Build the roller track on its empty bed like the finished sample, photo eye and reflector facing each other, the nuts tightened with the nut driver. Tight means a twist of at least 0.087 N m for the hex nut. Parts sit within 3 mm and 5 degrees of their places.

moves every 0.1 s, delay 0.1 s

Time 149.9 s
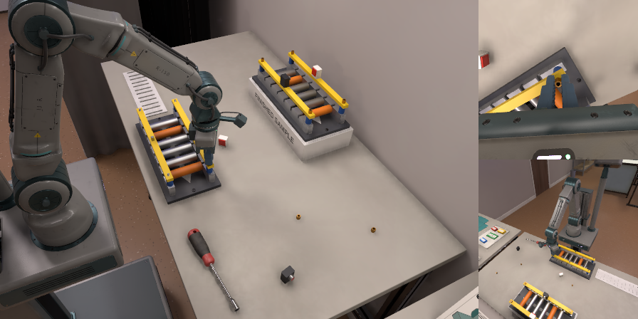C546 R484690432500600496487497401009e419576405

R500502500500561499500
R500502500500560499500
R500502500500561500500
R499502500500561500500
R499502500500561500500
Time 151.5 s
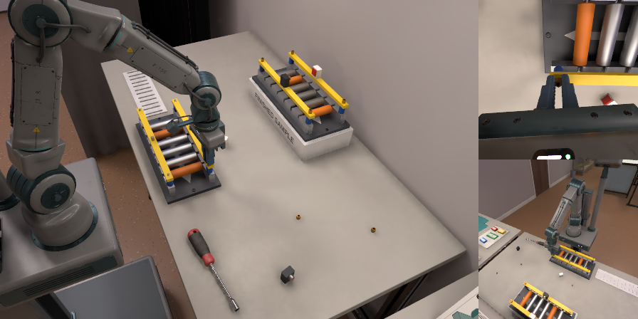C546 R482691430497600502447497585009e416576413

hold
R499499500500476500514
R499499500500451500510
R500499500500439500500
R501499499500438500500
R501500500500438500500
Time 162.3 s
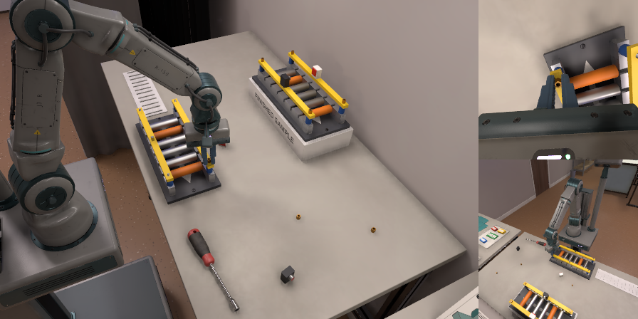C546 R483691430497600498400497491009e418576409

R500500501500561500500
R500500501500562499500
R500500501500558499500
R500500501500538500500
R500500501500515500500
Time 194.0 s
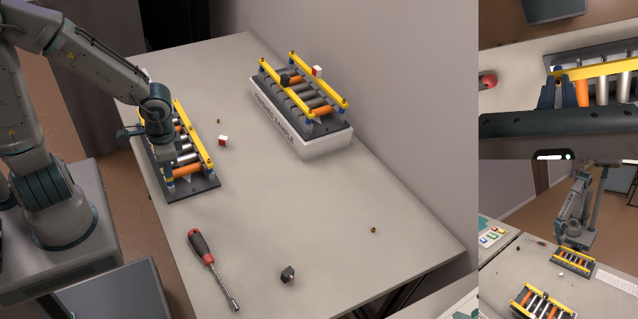C546 R456690418497600502458497591017e392572406

R500500500501438500500
R500501499500438500500
R499500500500439500500
R500500499500439500500
R500500499500438500500
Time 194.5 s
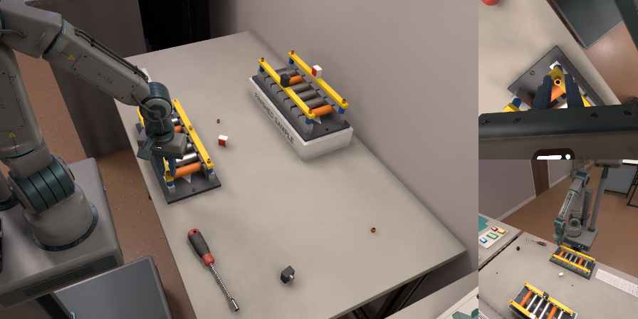C546 R457690419497600499400497506019e394571400

R500500500500438500500
R500500500500438500500
R500500500500439500500
R500500500500439500500
R500500500500438500500
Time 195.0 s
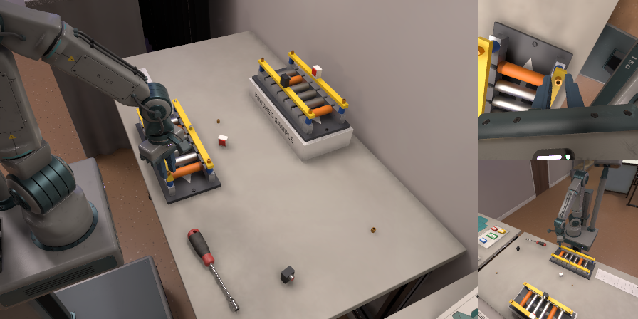C546 R457690419500600497448497414019e395571398

R500500500500438500500
R500500500500438500500
R500500500500438500500
R500500500500438500500
R500500500500439500500
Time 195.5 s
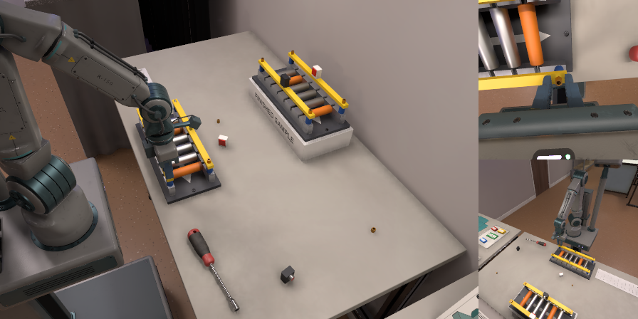C546 R457690420503600498552497415019e395571397

R500500500500439500500
R500500500500438500500
R500500500500438500500
R500500500500438500500
R500500500500439499500
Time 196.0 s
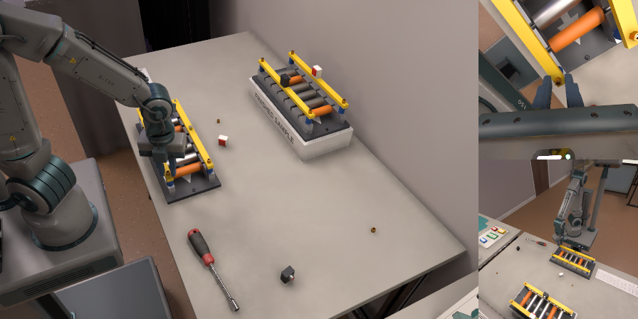C546 R456690420503600502600497506019e396571396

R500500499500442499481
R500500499500461500500
R500500499500487500500
R500500500500521500500
R500500500500546500500
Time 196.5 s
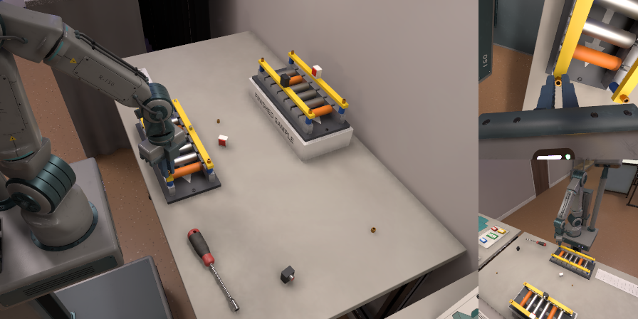C546 R456690419501600503567497574009e396571396

R500500500500559500500
R500500500500562500500
R500500500500562500500
R500500500500562500500e499500504
R500500500500562500500
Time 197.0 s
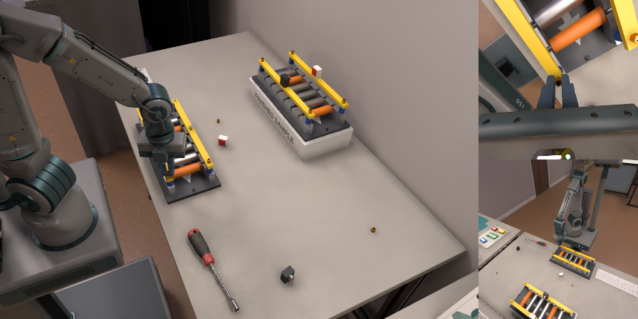C546 R456690420503600501599497488009e395571396

R500500500500562501500
R500500500500562501500
R500500500500562500500
R500500500500562500500
R500500500500562500500
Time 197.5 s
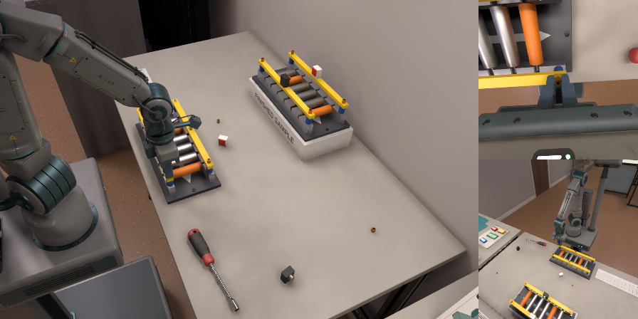C546 R457690420502600497535497406009e396571397

R500500500500562500500
R500500500500562500500
R500500500500562500500e498500504
R500500500500562500500
R500500500500562500500
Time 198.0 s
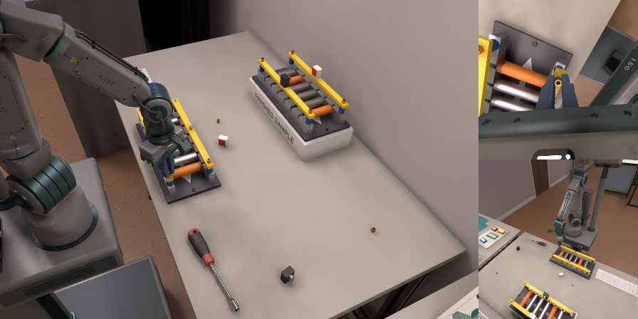C546 R457690419499600497433497426009e395571397

R500500500500561500500
R500500500500562500500
R500500500500562500500
R500500500500562500500e497500506
R500500500500559499500
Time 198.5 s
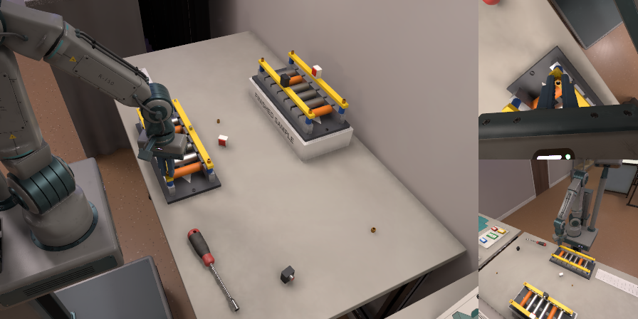C546 R457690418496600500403496525009e395571398

R500500500500547500500
R500500500500534500500
R500500500500526500500
R500500500500524500500
R500500500500523500500e495502514
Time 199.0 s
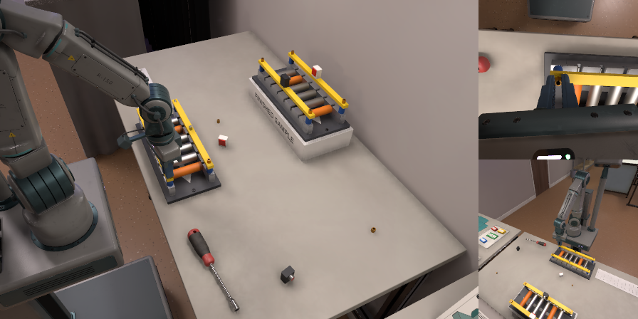C546 R456690418497600502448497585009e394571401

R500500500500515500500e494502517
hold
R500500500499501500500
hold
R500500500500500500500
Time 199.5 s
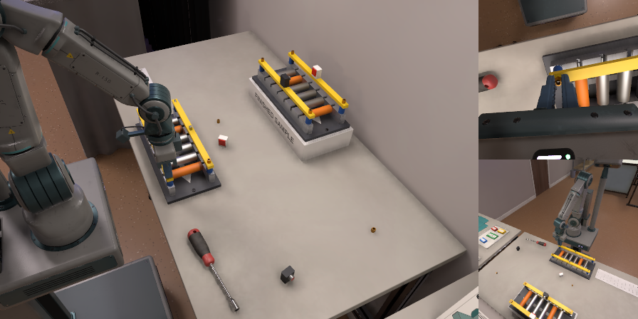C546 R456690418498600503468497595009e392572405

hold
hold
R500500500500476500514e499501505
R500500500500451500510e501500498
R500500500500439500500
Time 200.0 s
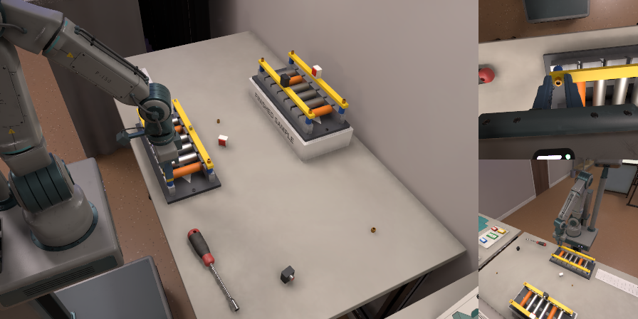C546 R456690418497600502449497586023e392572406

R501500500500438500500
R501500499500439500500
R500500500500439500500
R499499500500439500500
R500500500500438500500
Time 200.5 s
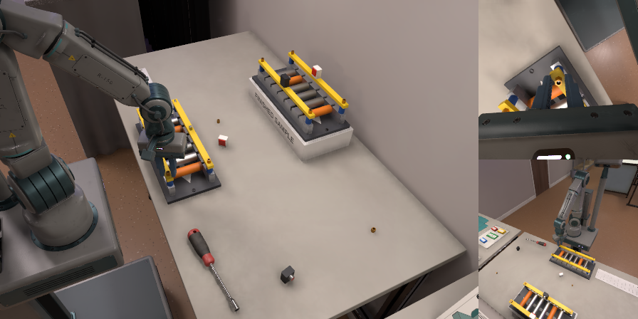C546 R457690418497600499400497495019e394571400

R500500500500438500500
R500500500500438501500
R500500500500438500500
R500500500500439500500
R500500499500440500500
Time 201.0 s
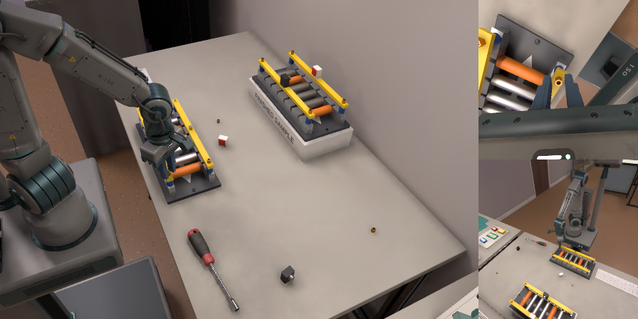C546 R457690419500600497458497409019e395571398

R500499500500440500500
R500500500500440500500
R499500500500439500500
R500500500500439500500
R500500500500438500500
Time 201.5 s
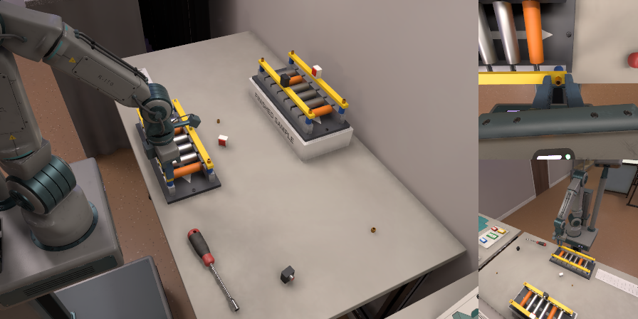C546 R457690420503600499559497419019e395571397

R500500500500438500500
R500500500500438500500
R500500500500439500500
R500501500500439500500
R500501500500438499500
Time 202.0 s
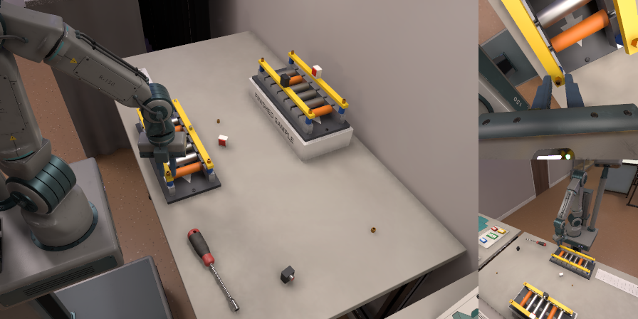C546 R456690419502600502599497515019e396571396

R500500500500441499481
R500499500500459500500
R500499500500484500500
R500499500500517500500
R500499500500544500500
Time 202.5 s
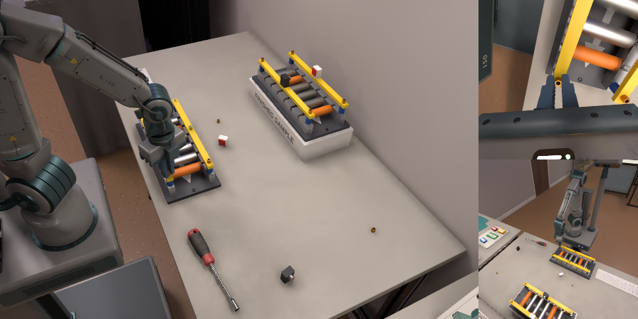C546 R456690419501600503569497573009e396571396

R500499500500559500500
R500500499500562500500
R500500499500562500500
R500499499500562500500e498500504
R500500499500562500500
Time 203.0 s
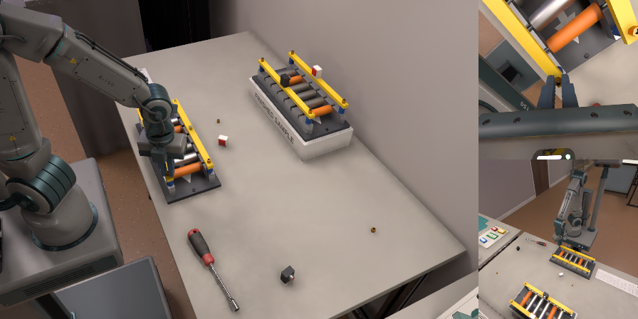C546 R456690420504600501598497479009e396571396

R500500499500562500500
R500500500500562501500
R500500500500562501500
R500500500500562500500
R500500500500562500500
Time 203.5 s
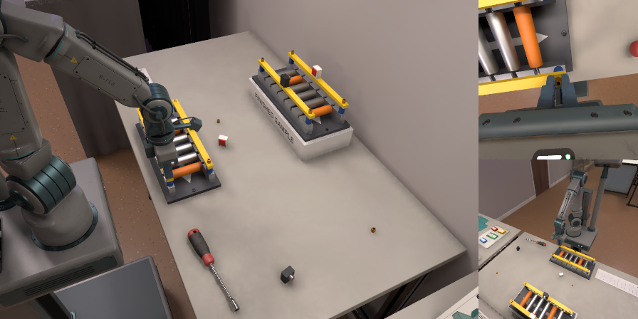C546 R457690420502600497527497404009e396571396

R500500500500562500500
R500500500500562500500e498501504
R500500500500561500500
R500500500500562500500
R500500500500562500500
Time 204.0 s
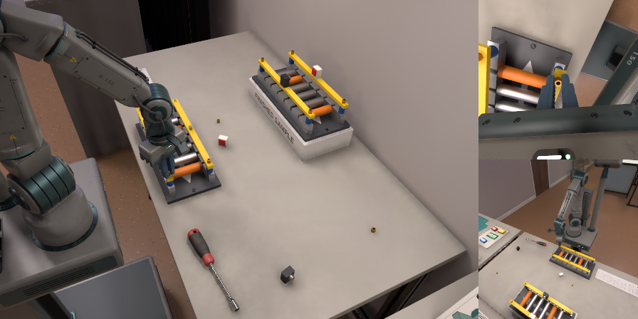C546 R457691419498600497427496432009e396571398

R500500500500562500500
R500500500500562500500
R500500500500562499500
R500500500500562499500
R500500500500560500500e498500507
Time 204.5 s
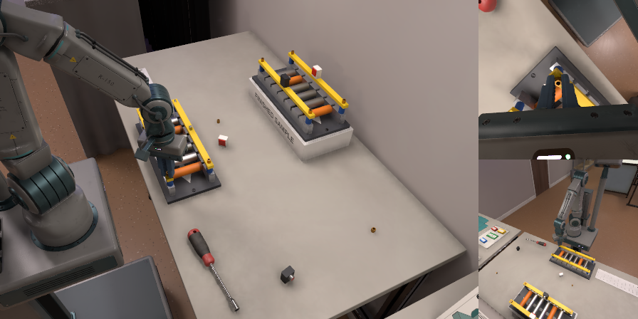C546 R457691418497600500406497534009e395571398

R500500500500549500500
R500500500500536500500
R500500500500527500500
R500500500500525500500
R500500500500523500500e494502515
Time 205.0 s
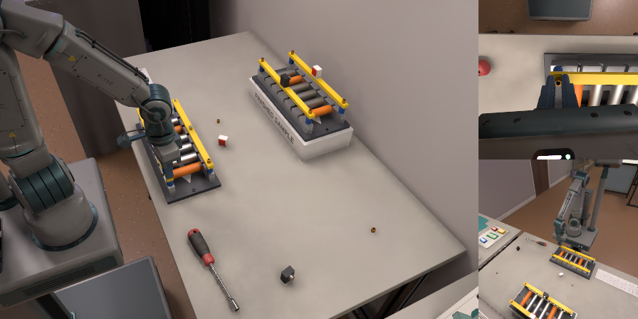C546 R456691418497600503452497588009e394571401

R500500500500515500500
hold
hold
R500500500500475500515e498501508
R501500500500451500510
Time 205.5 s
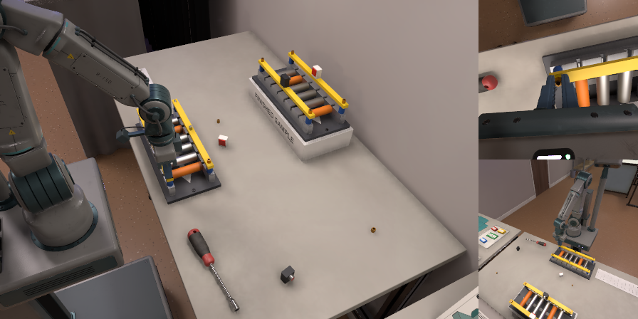C546 R456691418498600503466496594009e393572405

R501500500500439500500
R500500500500438500500
R500500500500439500500
R499500501500439500500
R500500499500439500500
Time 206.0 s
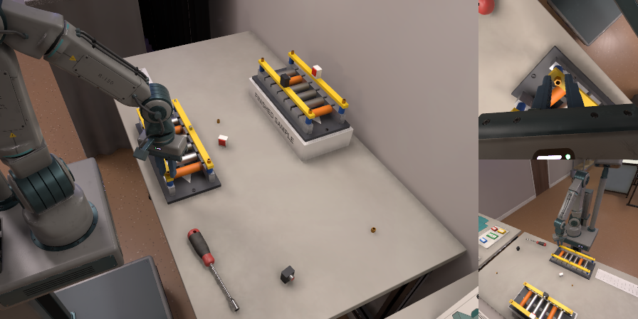C546 R457691419497600499401497517019e395571400

R500500499500438500500
R500500500500439500500
R500500500500440500500
R500500500500440500500
R499500500500439500500
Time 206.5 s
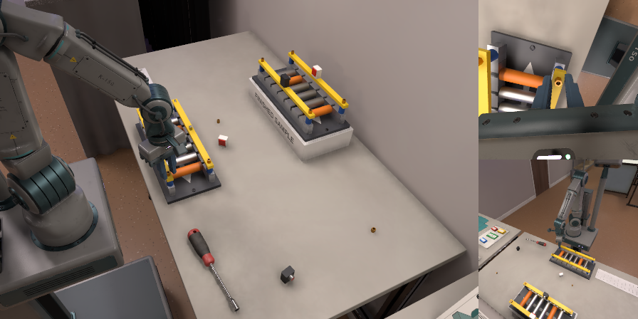C546 R457691419499600497438497421019e396571398

R500500500500439500500
R500499500500439500500
R500499500500439500500
R500500500500438500500
R500500500500438500500
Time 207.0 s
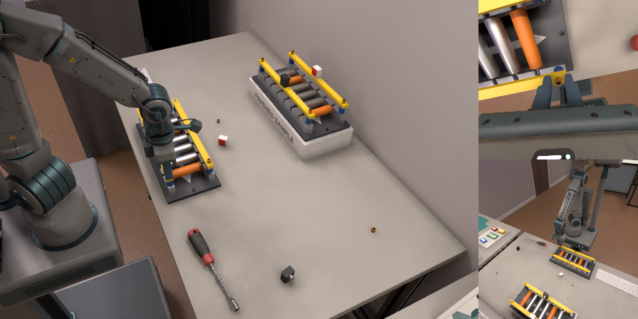C546 R457691420502600498540497408019e395571397

R501500500500438500500
R501500500500438500500
R500500500500438500500
R499500499500439500500
R499500499500439500500
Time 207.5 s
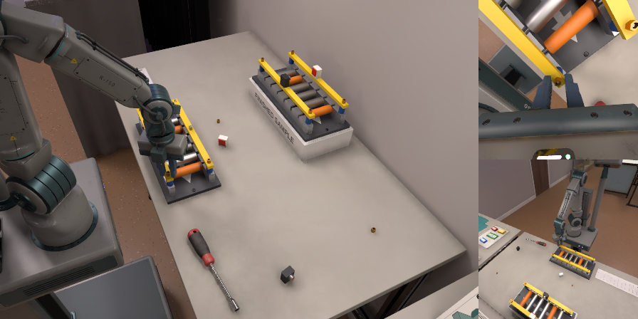C546 R456691420503600501600497494019e396571396

R500500500500438500500
R500500501500441500481
R500500500500459500500
R500500499500484499500
R501500500500517499500
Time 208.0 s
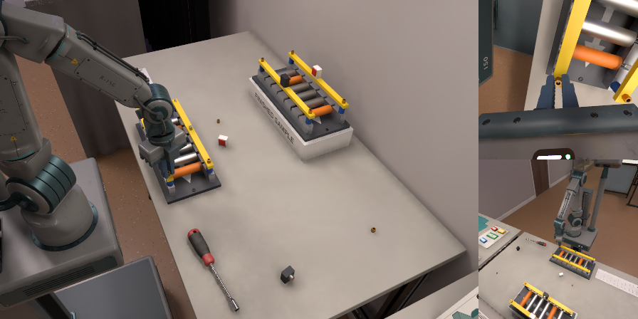C546 R456691419501600503567497574010e397571396

R500500500500544500500
R500500500500559500500
R500500500500562500500
R500500499500562500500
R500500499500562500500e499500504
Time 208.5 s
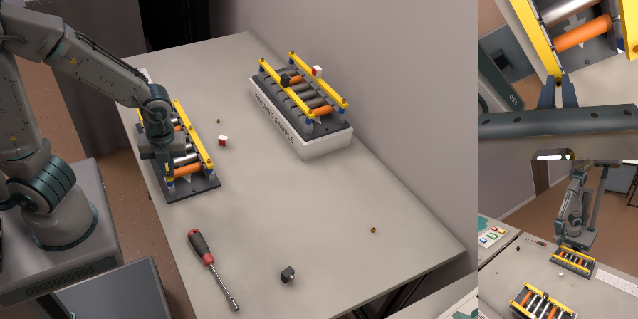C546 R456691420503600501600497501009e396571396

R500500499500562500500
R500500499500562501500
R500501500500561501500
R500501500500562500500
R500500500500562500500
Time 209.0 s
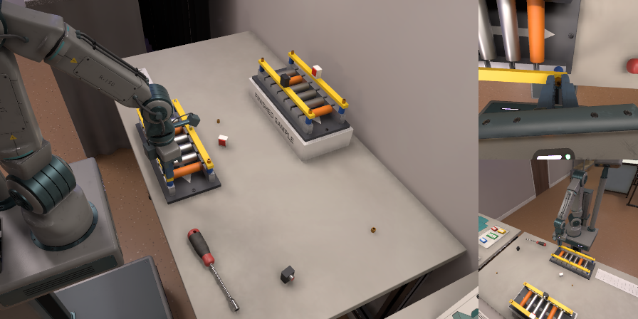C546 R457691420502600498547497412009e396571397

R499500500500562500500
R500500500500562500500
R500500500500562500500e499501504
R500500500500562500500
R500500500500562500500
